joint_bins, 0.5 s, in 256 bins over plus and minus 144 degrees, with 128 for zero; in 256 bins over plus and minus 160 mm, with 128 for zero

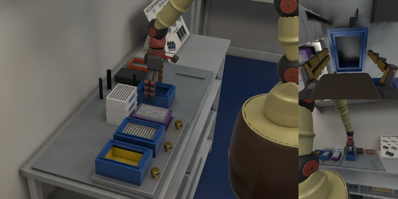R joints 28 16 35 93 0 36 -14, 510 -249 925, 0 0 -100, -24 -97 0, 130. Torso joints 262. Base. Camera 443 1133 1752, 5 -84 -53, -100 -8 3

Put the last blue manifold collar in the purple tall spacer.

128 128 128 128 128 128 128 201 128 128 128 128
